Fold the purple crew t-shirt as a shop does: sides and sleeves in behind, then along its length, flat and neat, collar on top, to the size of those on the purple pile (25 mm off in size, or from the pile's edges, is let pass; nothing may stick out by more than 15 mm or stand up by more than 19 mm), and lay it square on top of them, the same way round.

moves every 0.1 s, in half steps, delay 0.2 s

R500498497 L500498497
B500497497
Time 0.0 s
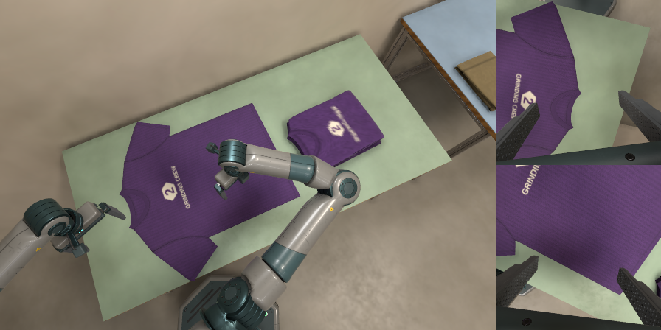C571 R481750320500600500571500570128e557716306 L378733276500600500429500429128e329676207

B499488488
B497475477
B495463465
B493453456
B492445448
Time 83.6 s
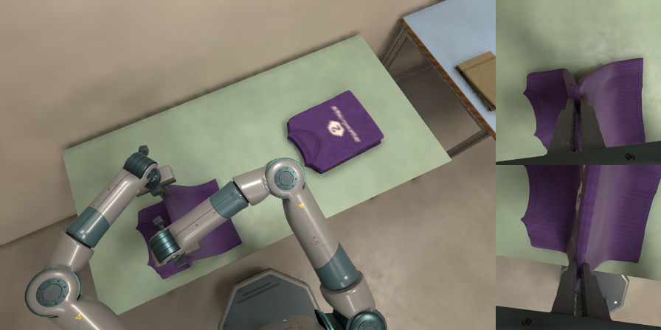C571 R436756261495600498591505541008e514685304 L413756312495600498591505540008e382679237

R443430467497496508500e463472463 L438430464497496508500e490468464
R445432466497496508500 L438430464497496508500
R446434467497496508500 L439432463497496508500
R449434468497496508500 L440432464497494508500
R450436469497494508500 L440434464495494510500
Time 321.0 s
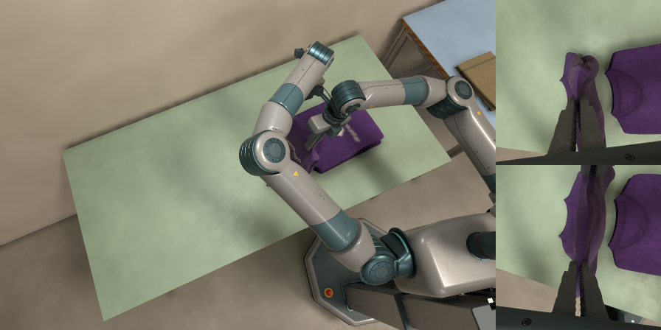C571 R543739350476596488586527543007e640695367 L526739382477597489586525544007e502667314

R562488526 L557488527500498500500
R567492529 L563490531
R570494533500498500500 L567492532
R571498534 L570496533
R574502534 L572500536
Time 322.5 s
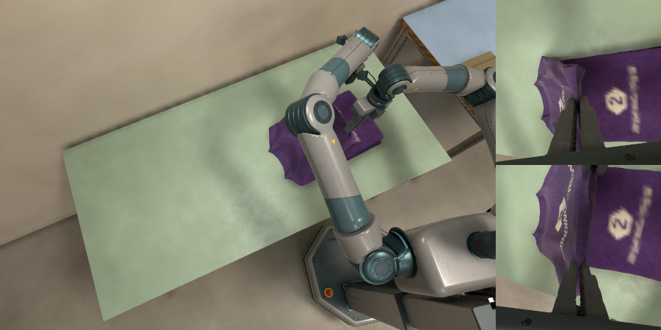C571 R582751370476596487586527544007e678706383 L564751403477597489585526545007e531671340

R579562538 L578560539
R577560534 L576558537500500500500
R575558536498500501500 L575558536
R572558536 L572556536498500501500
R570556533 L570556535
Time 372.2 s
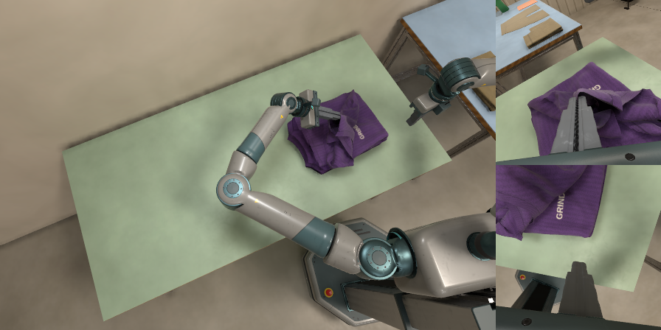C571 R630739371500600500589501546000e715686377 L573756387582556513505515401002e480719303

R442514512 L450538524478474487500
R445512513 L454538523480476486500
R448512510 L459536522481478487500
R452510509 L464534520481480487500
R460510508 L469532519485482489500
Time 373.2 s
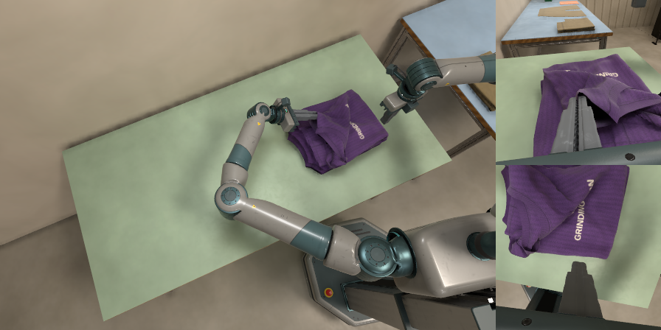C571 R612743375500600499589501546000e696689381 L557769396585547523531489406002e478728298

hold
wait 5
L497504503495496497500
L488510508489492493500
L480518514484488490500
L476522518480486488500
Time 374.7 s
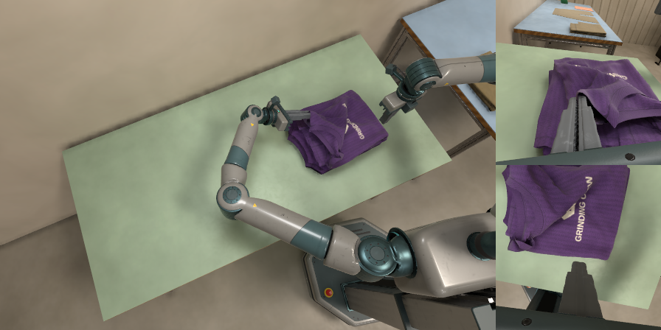C571 R611743375499600500589501546000e695689381 L550775400587542526540470413002e479731299

L471534525469480482500
L473534523469480482500
L476532521470480483500
L479530518473482484500
L483524514476484487500
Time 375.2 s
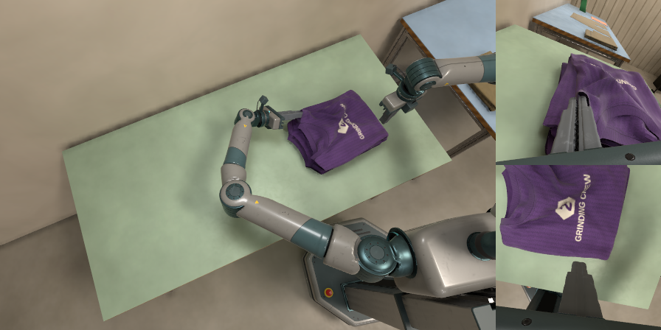C571 R611743375499600500589501546000e695688381 L544781405588537530546448428002e481735302

L489516509484490490500
L495508504490494495500
L498502501
hold
hold
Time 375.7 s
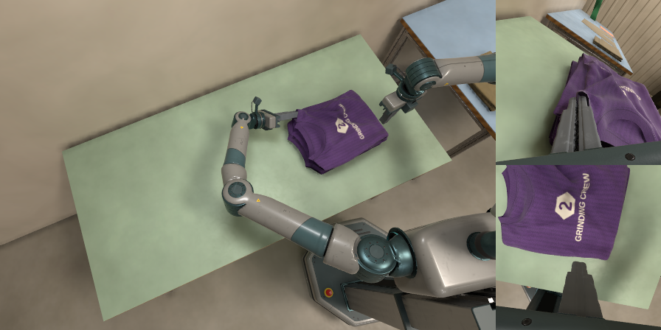C571 R611743375499600500589501546000e695688381 L541786407588534532547436439002e482738303

hold
R503502513 L500494500
R503506529 L496490498503502500500
R505510549 L492486499505502503500
R505512561 L490484498508504503500
R506512571e498514504 L487486498508504503500
R505514577 L486490496510504502500
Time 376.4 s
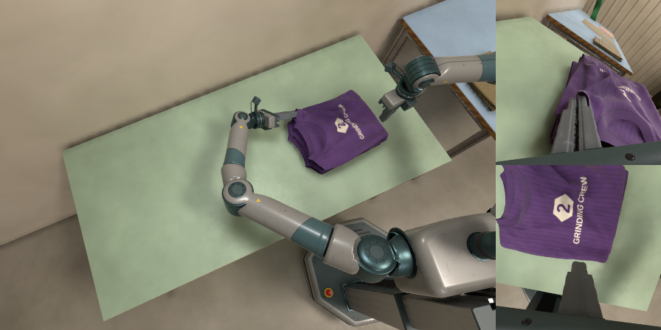C571 R611744379499600500589501546000e695690381 L540785407588534532547437438002e482738304

R505514577 L483496496510504502500
R504514576 L485500495510504502500
R505512567 L486502493508504503500
R504510557 L490504495508502503500
R506506537 L493504495
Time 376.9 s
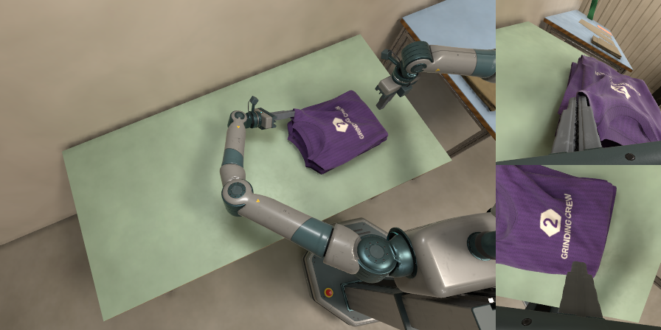C571 R611747392499600499589501546000e695693382 L538784407589534532546441434002e482738303

hold
hold
R503498500
R502498499
hold
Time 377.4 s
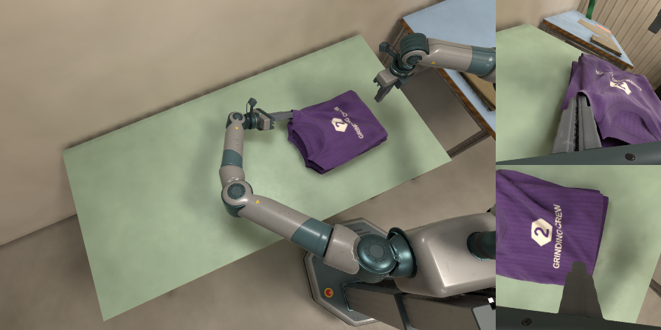C571 R612749401499600499589501546000e694694382 L536785407588534532546445431002e482738303

hold
hold
L504498499500500500515
L506498500500500500510
hold
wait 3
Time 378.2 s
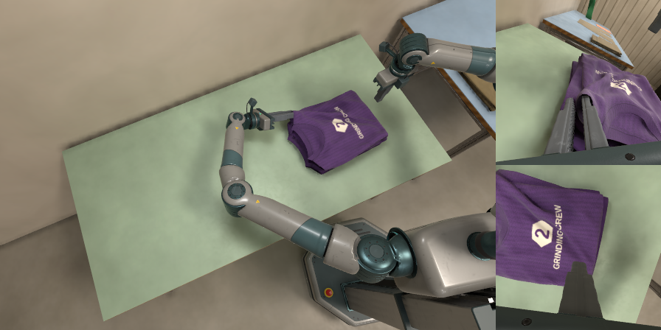C571 R612749401499600500589501546000e694694382 L536785407588533532546444431012e482738303

L502496496
L500496497
L495496494
L489496493
L482494491
L477494488
L473490486
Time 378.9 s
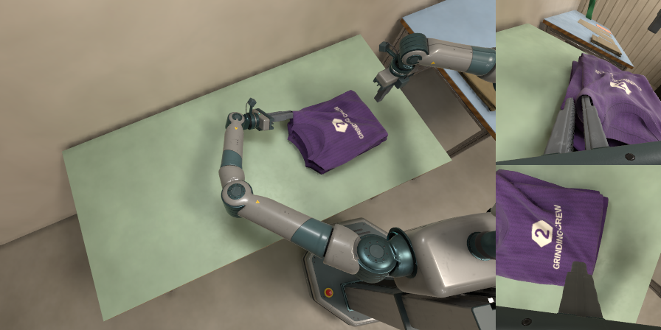C571 R612749401499600500589501546000e694694382 L535785406588533533546444431012e482738302

L467488486
L463482484
L459476483
L459470483
L462468483
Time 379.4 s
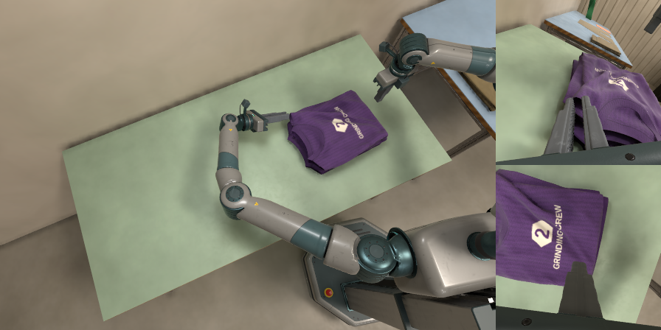C571 R612749401499600500589501546000e694694382 L529783404588533533546444431012e481738301

L474474488
hold
hold
hold
hold
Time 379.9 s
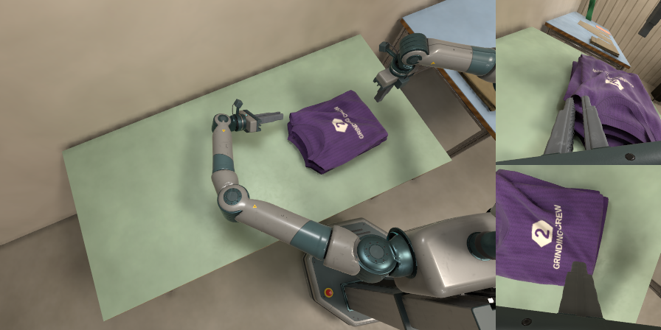C571 R612749401499600500589501546000e694694382 L523779402588533533546445431012e479736298

R505498496 L505490496492496506487
R508498494 L506482495486492512500
R511498488 L508474494480488517500
R514498486 L508472494476486518500e488446489
R515498484 L509472492474484519500
R515498484 L509470492471482522500
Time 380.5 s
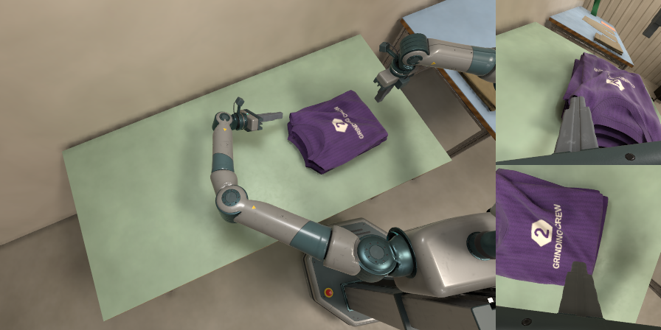C571 R612749400499600500589501546000e695694382 L523777402586539533551443436000e478732296

R517498483 L509470492470482523500
R518498482 L512470492470482523500
R522498479 L516470491468482524500
R523498478 L516470491467480526500
R523498478 L518472490465480527500
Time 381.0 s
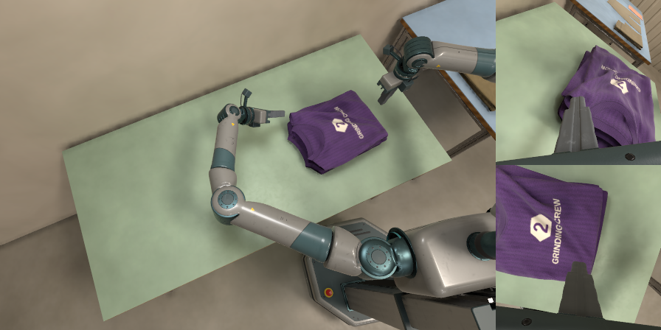C571 R615749398499600500589501546000e698694382 L524772400576556533565440453000e476721294

R525498476 L518474490465480527500
R525498476 L518474490468476527500
R523498475 L519476492471472527500
R523498475 L520476493472470529500
R525498474 L522476492474468528500
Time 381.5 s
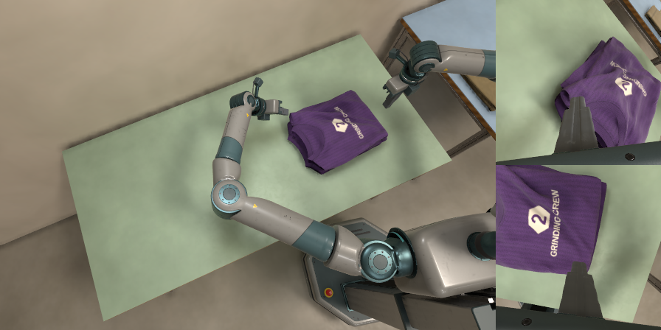C571 R619749394499600500589501546000e703694382 L528767399561575527580444476000e477709296

R526498475 L525478492475468529500e531428537
R525500476 L525478492475468529500
R525498476 L528478492475468529500
R523498478e520496496 L528480492476468528500
R522498476 L529482494476470528500
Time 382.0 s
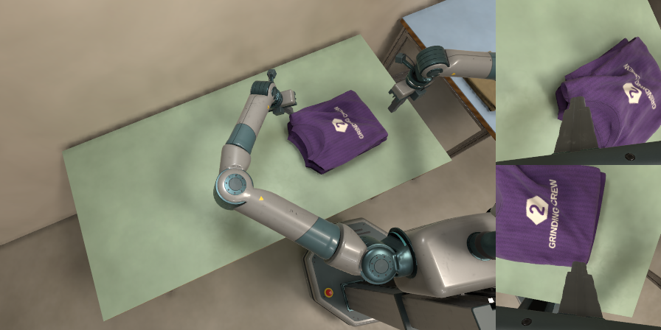C571 R623749389499600500589501546000e707694381 L532763398540589523591458503000e481696300

R520498477 L529482494478470527500
R519498479 L529482494478472527500
R518498482 L530484492478472524500
R517498483 L530486492480474523500
R515500484 L529488494480476523500
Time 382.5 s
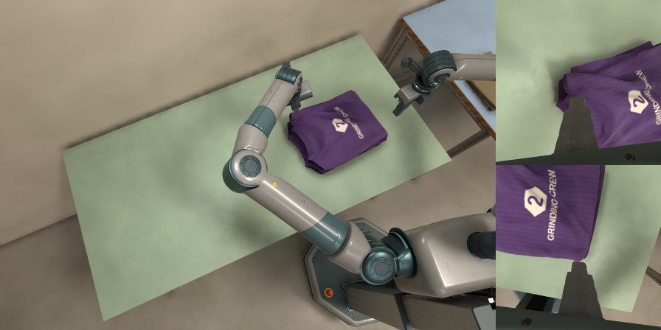C571 R627749385499600500589501546000e711693380 L537760397520597514594477527000e490684309

R514500486 L529488494481478521500
R511498488 L527490495483480520500
R509498492 L520492496488484513500
L513494497
hold
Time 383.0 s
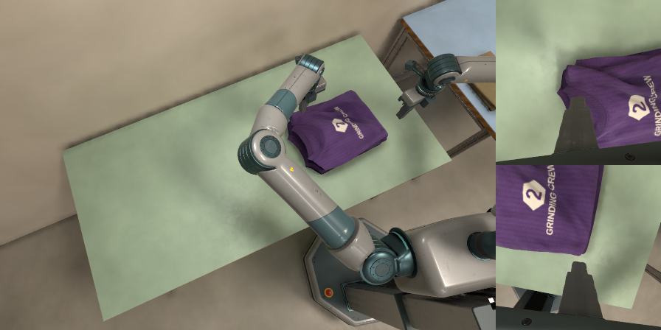C571 R629749383499600500589501546000e714693380 L542758396504600503590495544000e501676319

hold
hold
hold
R525498510 L529500509
R548500522 L557502520
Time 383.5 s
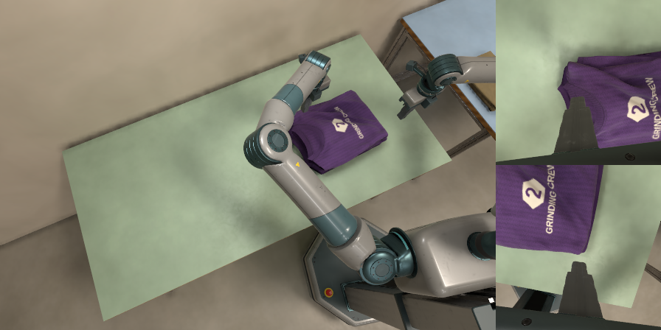C571 R630749382499600500589501546000e714693380 L543758396501600500588499548000e504674321

R570500533 L580504532e560496554
R577500534 L587506534
R559498526 L566504525
R536498514 L539502512
hold
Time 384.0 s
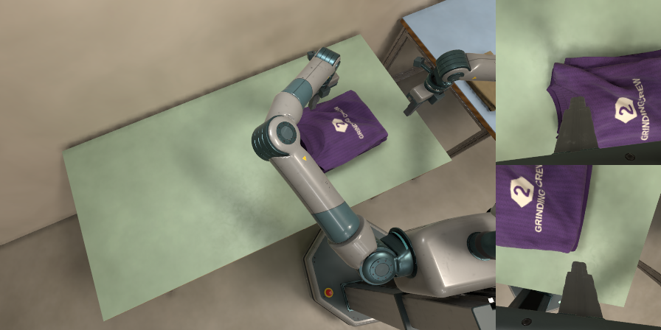C571 R638749386499600500589501546000e722695378 L553759400501600500588499547000e511673327

R502498499
hold
hold
hold
hold
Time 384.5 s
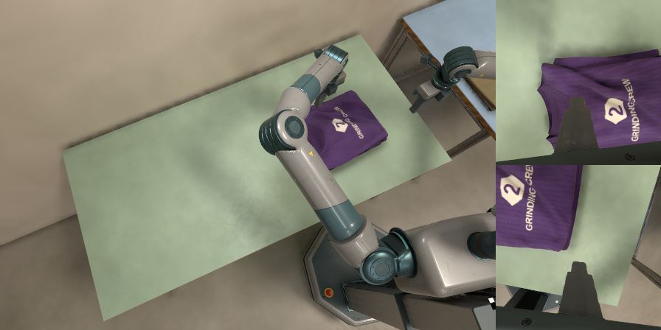C571 R642749388499600500589501546000e726696377 L557759402501600500588499547000e514673330

hold
R497498497 L497498497
hold
hold
hold
hold
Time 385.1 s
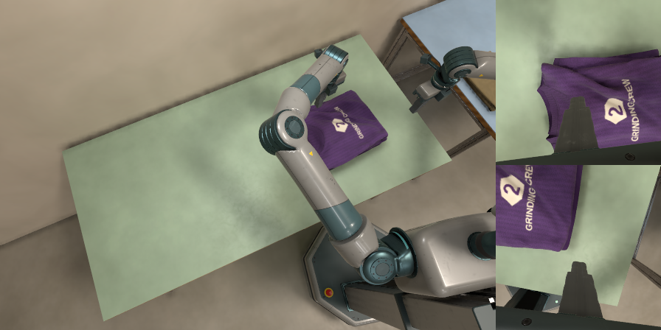C571 R642749388499600500589501546000e725696377 L557759402501600500588499547000e514673330

L514504507500500500540
L526512518500500500540
L540524532500500500540
L549534539
L553544544
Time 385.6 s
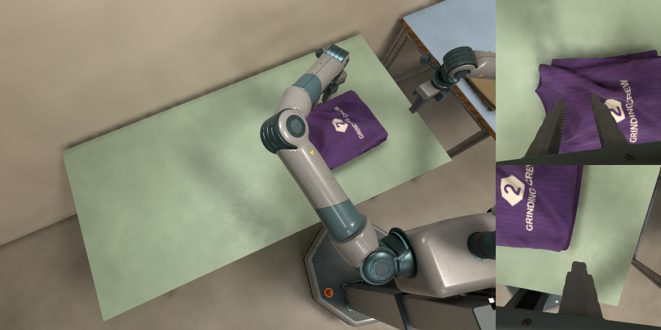C571 R642749388499600500589501546000e725696377 L559760403501600500588499547053e515674331

R502498499 L556552544
L551560541
L544566533
L532572525
L521574516
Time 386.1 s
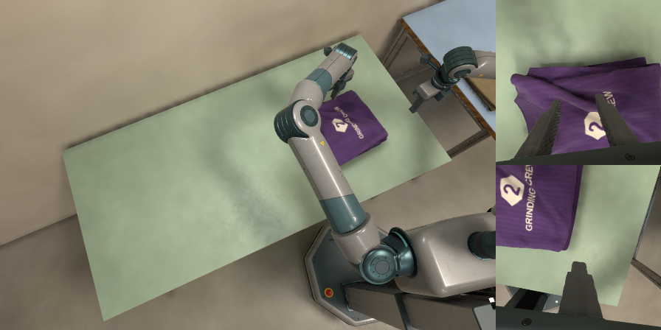C571 R642749389499600500589501546000e725696377 L569770412501600499588500547055e524680341

L511572507
L506568500
L502560499
L500552497
L498534501501502502500
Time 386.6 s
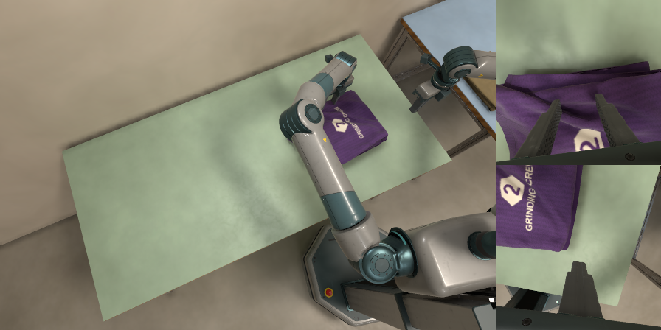C571 R642749389499600500589501546000e725696377 L572784415501600499588500547055e529688346

L497518503501506502500
L495506507501508502500
L492500509500510500500
L489500512500512500500
L489500515500514500500
